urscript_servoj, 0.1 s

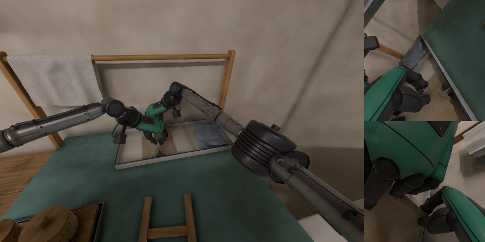R joints 86 1 -62 37 89 -65 -70, 668 64 68, 29 5 -96, -3 100 5, 0, tips 14 39 125, 25 52 126, 7 55 126, -10 43 56, -22 42 51. L joints 91 43 -85 96 96 -51 -37, 551 49 66, 25 -1 -97, -15 99 -4, 1, tips 15 -43 124, 23 -58 125, 6 -59 126, -10 -43 56, -22 -42 51. Torso joints 243. Base. Head -6 26. Camera 148 -9 425, 83 -9 -54, -10 -100 1
servoj([1.4996, 0.0154, -1.0742, 0.6481, 1.5571, -1.1313, -1.2260]) # right
rq_move(255) # right
set_thumb([0.014, 0.039, 0.125]) # right
set_index([0.025, 0.052, 0.126]) # right
set_middle([0.007, 0.055, 0.126]) # right
set_ring([-0.010, 0.043, 0.056]) # right
set_little([-0.022, 0.042, 0.051]) # right
servoj([1.5890, 0.7489, -1.4799, 1.6734, 1.6678, -0.8865, -0.6413]) # left
rq_move(253) # left
set_thumb([0.015, -0.043, 0.124]) # left
set_index([0.023, -0.058, 0.125]) # left
set_middle([0.006, -0.059, 0.126]) # left
set_ring([-0.010, -0.043, 0.056]) # left
set_little([-0.022, -0.042, 0.051]) # left
set_torso([0.243])
set_base([0.000, 0.000, 0.0000])
set_head([-0.0983, 0.4495])

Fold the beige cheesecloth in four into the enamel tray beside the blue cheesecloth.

servoj([1.5214, 0.0125, -1.0650, 0.6460, 1.5593, -1.1548, -1.2212]) # right
set_thumb([0.016, 0.053, 0.120]) # right
set_index([0.022, 0.044, 0.123]) # right
set_middle([0.006, 0.049, 0.123]) # right
set_ring([-0.010, 0.044, 0.056]) # right
set_little([-0.022, 0.041, 0.051]) # right
servoj([1.6088, 0.7525, -1.4646, 1.6820, 1.6793, -0.9136, -0.6296]) # left
rq_move(255) # left
set_thumb([0.016, -0.053, 0.120]) # left
set_index([0.023, -0.053, 0.123]) # left
set_middle([0.006, -0.052, 0.123]) # left
set_little([-0.021, -0.041, 0.051]) # left
